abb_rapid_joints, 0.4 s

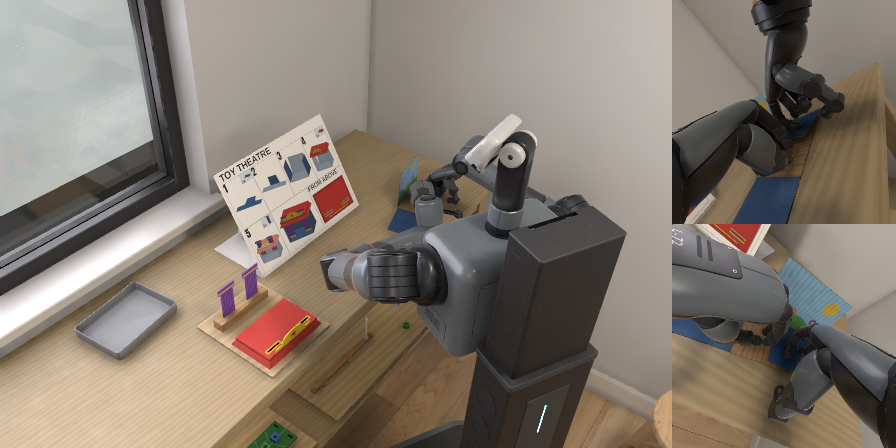R joints 25 43 -20 102 47 -76 9, 613 -253 16, -9 -3 -100, 92 38 -9, 28, tips 17 16 108, 27 76 108, 6 44 75, -13 40 67. L joints 53 12 -75 79 -14 -52 84, 615 -188 19, 46 -20 -86, -80 33 -50, 0, tips 18 -39 121, 24 -54 123, 6 -58 124, -13 -40 66. Torso joints 529. Base. Camera -751 733 1196, 72 -33 -61, -42 -91 0
T_ROB_R: MoveAbsJ [25.1,43.2,-19.9,101.8,46.5,-75.6,8.8], vmax, fine, tool0;
T_ROB_R: g_MoveTo 28.0;
T_ROB_R: Set_thumb [17.3,15.5,107.6];
T_ROB_R: Set_index [26.7,76.2,107.7];
T_ROB_R: Set_middle [5.6,44.0,74.8];
T_ROB_R: Set_ring [-13.1,40.0,66.6];
T_ROB_L: MoveAbsJ [52.8,12.4,-74.6,78.9,-13.8,-52.2,83.6], vmax, fine, tool0;
T_ROB_L: g_MoveTo 0.0;
T_ROB_L: Set_thumb [18.4,-39.5,120.9];
T_ROB_L: Set_index [24.2,-54.0,123.1];
T_ROB_L: Set_middle [5.6,-57.5,124.0];
T_ROB_L: Set_ring [-13.1,-40.4,66.0];
Set_torso [528.6];
Set_base [0.0,0.0,0.0];

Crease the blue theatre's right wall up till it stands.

T_ROB_R: MoveAbsJ [25.2,42.9,-20.4,100.6,46.4,-75.2,8.5], vmax, fine, tool0;
T_ROB_R: g_MoveTo 29.1;
T_ROB_R: Set_thumb [17.2,15.3,107.4];
T_ROB_R: Set_index [26.7,78.8,110.0];
T_ROB_R: Set_middle [5.6,44.0,74.9];
T_ROB_R: Set_ring [-13.1,40.0,66.7];
T_ROB_L: MoveAbsJ [52.8,11.8,-75.0,77.3,-14.0,-51.5,83.9], vmax, fine, tool0;
T_ROB_L: Set_thumb [18.0,-44.3,120.4];
T_ROB_L: Set_index [24.2,-52.7,122.9];
T_ROB_L: Set_middle [5.6,-53.3,122.1];
T_ROB_L: Set_ring [-13.2,-40.4,60.8];
Set_base [-0.1,0.0,0.0];
